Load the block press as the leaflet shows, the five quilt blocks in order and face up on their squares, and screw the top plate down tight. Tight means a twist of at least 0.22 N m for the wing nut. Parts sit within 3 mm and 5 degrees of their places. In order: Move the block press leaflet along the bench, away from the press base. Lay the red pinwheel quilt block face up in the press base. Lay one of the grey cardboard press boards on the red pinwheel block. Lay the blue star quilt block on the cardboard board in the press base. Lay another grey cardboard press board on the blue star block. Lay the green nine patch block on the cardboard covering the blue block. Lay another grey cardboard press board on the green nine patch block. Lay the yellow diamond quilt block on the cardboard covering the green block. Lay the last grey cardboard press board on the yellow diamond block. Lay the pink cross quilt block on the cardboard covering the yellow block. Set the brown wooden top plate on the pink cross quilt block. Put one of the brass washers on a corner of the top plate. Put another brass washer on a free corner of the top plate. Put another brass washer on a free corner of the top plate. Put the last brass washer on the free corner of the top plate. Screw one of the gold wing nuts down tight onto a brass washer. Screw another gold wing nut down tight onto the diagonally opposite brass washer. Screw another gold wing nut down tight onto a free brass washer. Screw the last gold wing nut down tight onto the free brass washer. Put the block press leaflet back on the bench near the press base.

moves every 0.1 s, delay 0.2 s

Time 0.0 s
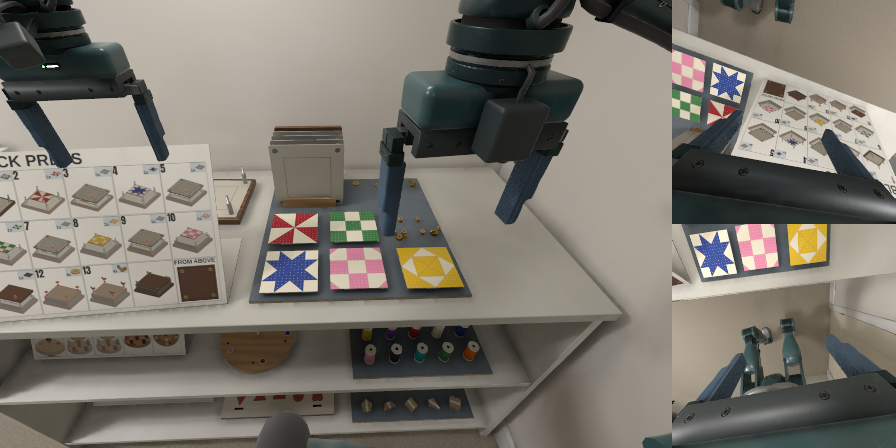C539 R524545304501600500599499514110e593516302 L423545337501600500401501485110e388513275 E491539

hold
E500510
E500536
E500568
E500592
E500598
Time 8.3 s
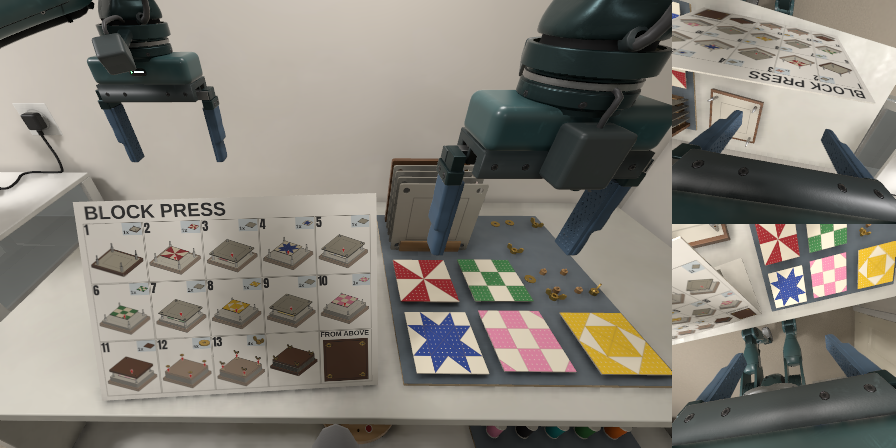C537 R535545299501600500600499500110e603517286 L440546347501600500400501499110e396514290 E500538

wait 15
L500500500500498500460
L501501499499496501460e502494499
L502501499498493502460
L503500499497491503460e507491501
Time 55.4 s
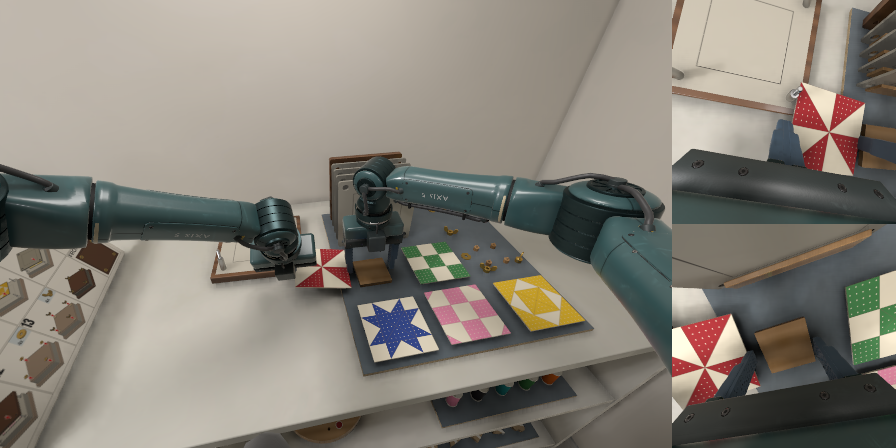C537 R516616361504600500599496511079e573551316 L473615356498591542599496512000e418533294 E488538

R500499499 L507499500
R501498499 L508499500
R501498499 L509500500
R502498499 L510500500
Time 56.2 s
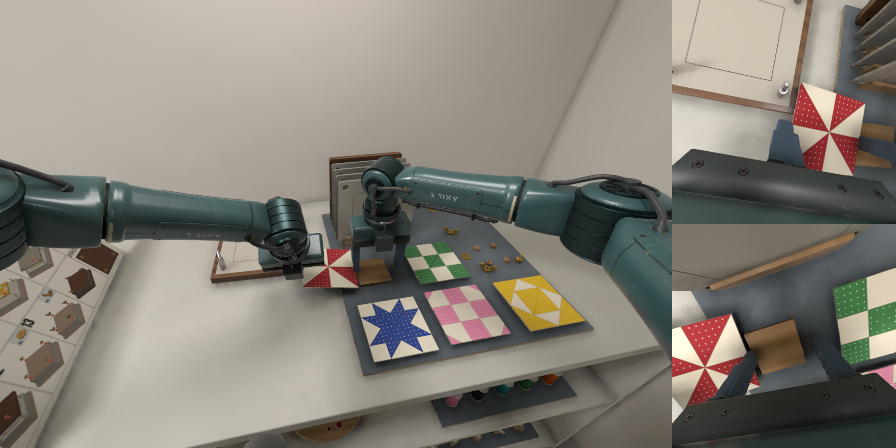C537 R520616361504600500599496511079e576551316 L477615356498591542599496512000e420533295 E488538

R503498499 L510500500
R503498499 L510500500
R503499500 L510499500
R503499500 L510500500
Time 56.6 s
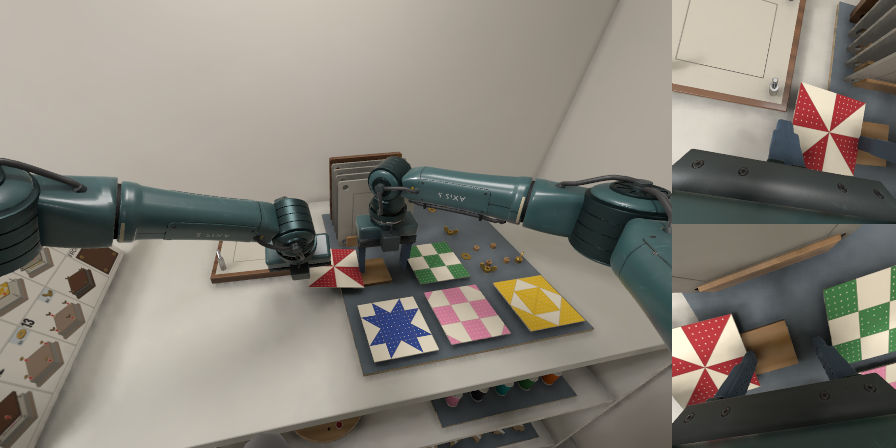C537 R523616361504600500599496511079e579551315 L480615356498591542599496512000e423534296 E488538

R503499500 L510500500
R503498499 L510500500
R503498499 L511500500
R503499500 L511500500
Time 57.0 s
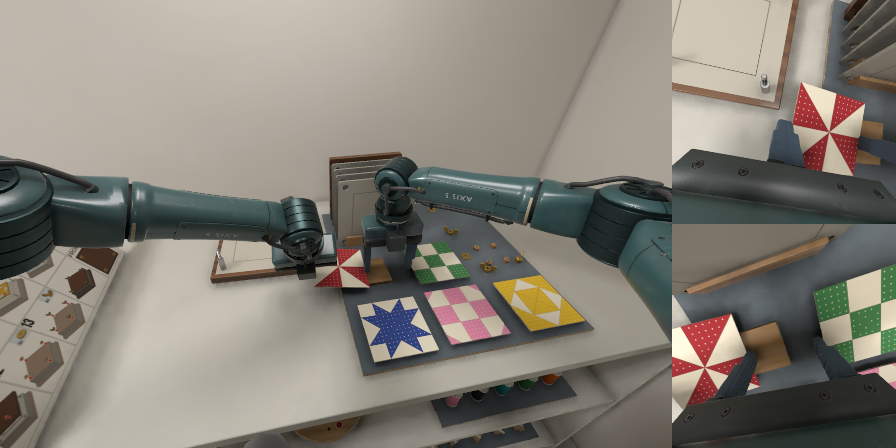C537 R526616362504600500599496511079e581551314 L483615356498591542599496512000e425534296 E488538

R503499500 L511500500
R503498500 L510500500
R503498499 L510500500
R503498499 L510500500
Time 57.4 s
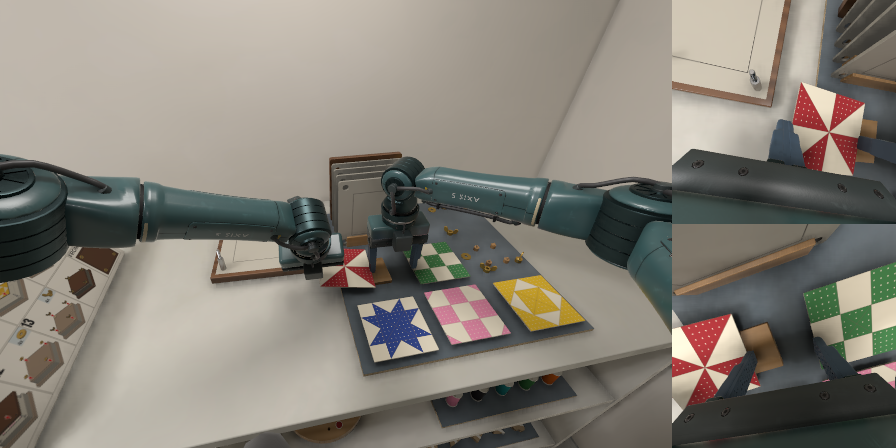C537 R529616362504600500599496511079e583551313 L486615356498591542599496512000e427535296 E488538

R503499500 L511500500
R503499500 L511499500
R503499500 L510499500
R503498499 L510500500
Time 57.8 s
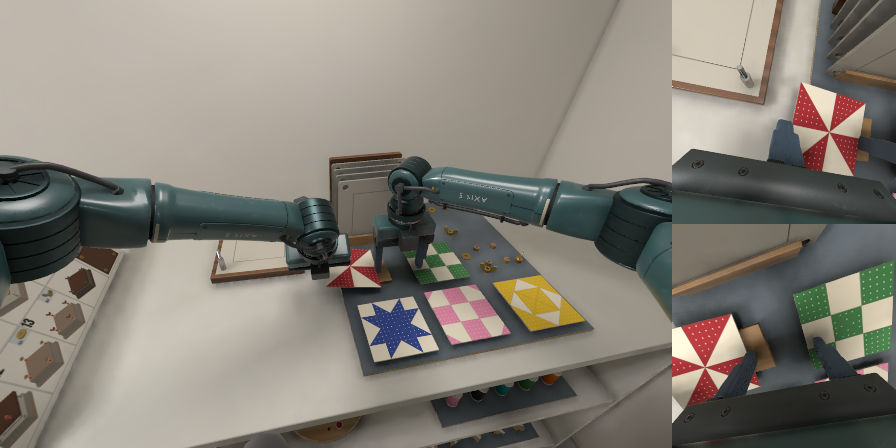C537 R531616362504600500599496511079e585550312 L489615356498591542599496512000e430535297 E488538

R503498499 L510500500
R503499500 L510500500
R503499500 L510500500
R503499500 L510500500
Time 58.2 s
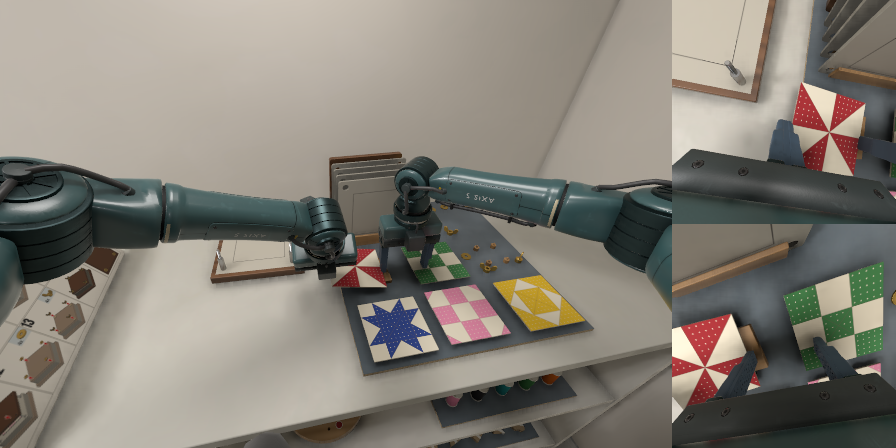C537 R534616362504600500599496511079e587550311 L491615356498591542599496512000e432536297 E488538

R503498500 L510500500
R503498500 L510500500
R503498499 L510500500
R503499499 L511500500
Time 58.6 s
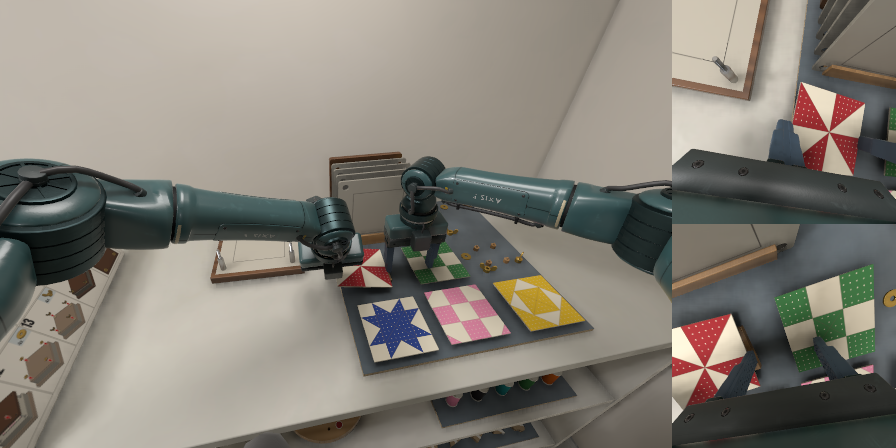C537 R537616362504600500599496511079e589550310 L494615356498591542599496512000e435536297 E488538

R503499500 L511500500
R503499500 L510500500
R502498499 L509500500
R502498499 L509500499
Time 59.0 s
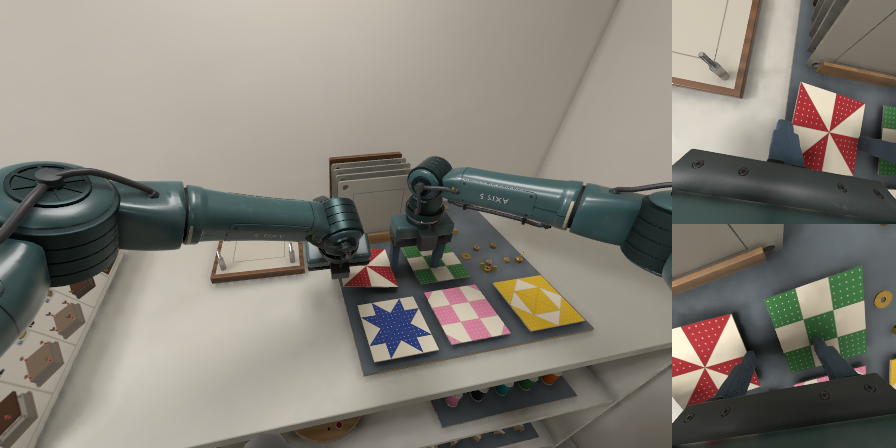C537 R540616362504600500599496511079e590550309 L497615356498591542599496512000e437537297 E488538

R501499499 L509500499
R500499500 L508500500
R499499500
L506499500
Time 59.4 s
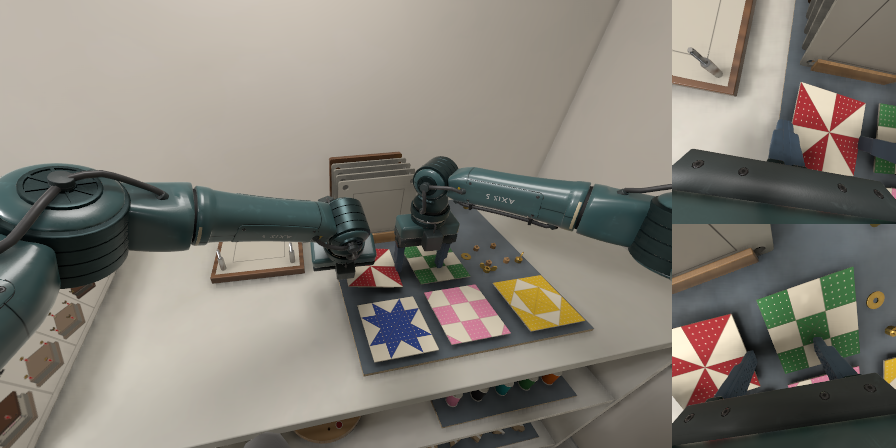C537 R542616362504600500599496511079e592550308 L499615356498591542599496512000e439538298 E488538

R498498499
hold
hold
hold
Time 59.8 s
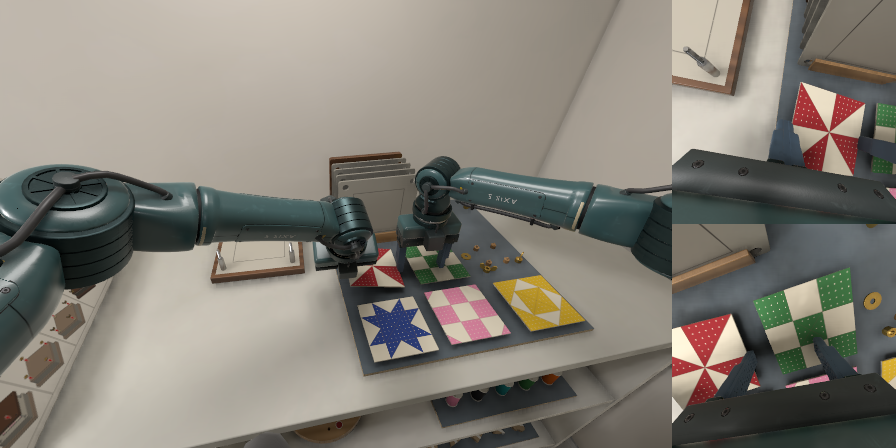C537 R543616362504600500599496511079e593550308 L500615356498591542599496512000e440538298 E488538

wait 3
R496498500500499500500 L504501500500500498500
hold
R496498500500499500500 L503501499500499497500
R496498501500498500500 L504501499501499497500
R496498501501498500500
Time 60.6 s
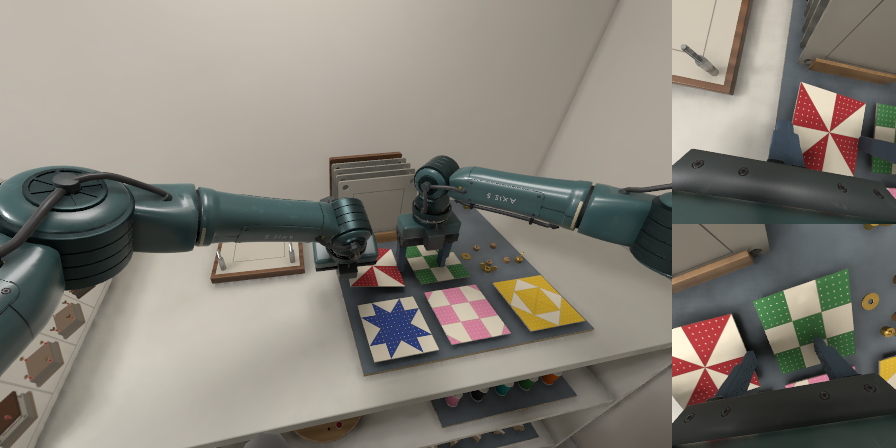C537 R543616362505600500599495511079e592550308 L500615356499591542599495513000e440538298 E488538

R496497500501499500500 L503501499500500498500
R496497500500499500500 L503501499500500497500
R496497501500498499500 L504501499501499497500
L504501499501499497500
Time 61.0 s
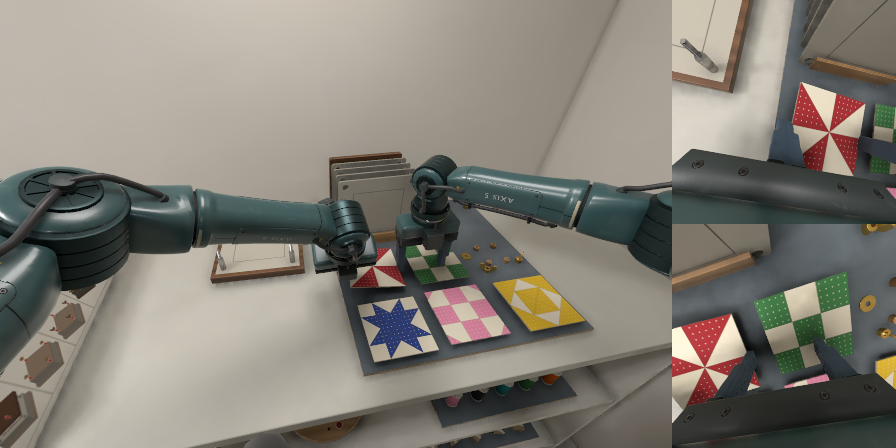C537 R543616362507600501599492512079e592549308 L500615356500591543599493514000e439538298 E488538

R496498500500499500500
R496498500500499500500 L503501500500500497500
R496498500500499500500 L504501500500499497500
R496498500500499500500
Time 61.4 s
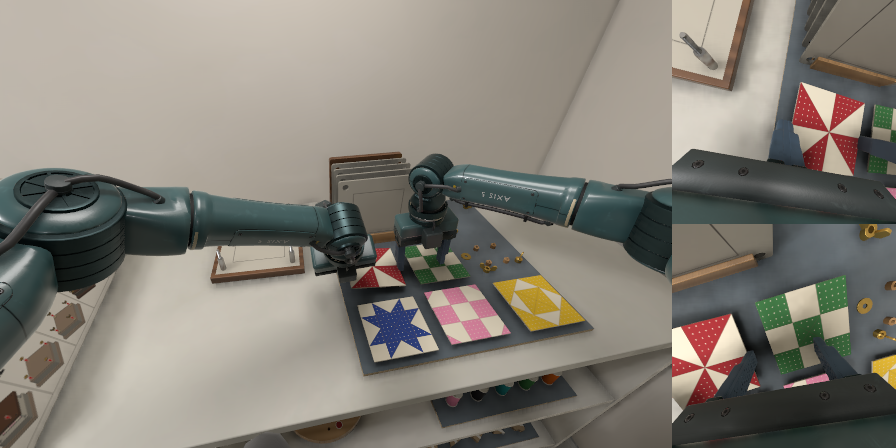C537 R543615363510599501598490514079e591549309 L501616356502590543598490515000e438539298 E488538

R496498501500498500500 L504501499501500498500
R496499501500498500500 L503502499501500497500
R495499500500499500500 L503502500
R496499500500499500500 L504502500500500498500
